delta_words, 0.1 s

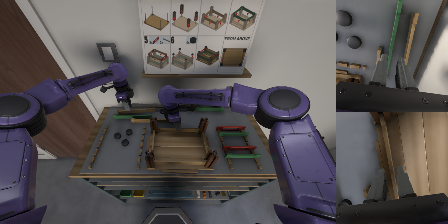R 56 509 385, 26 97 0, 0 0 -100, 24. L -223 479 495, 0 100 0, 1 0 100, 20. Base. Camera 591, 0 72 69, 100 0 0

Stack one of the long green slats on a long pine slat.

R up 5 tipaway 0 L right 0 tipaway 0 B500500500
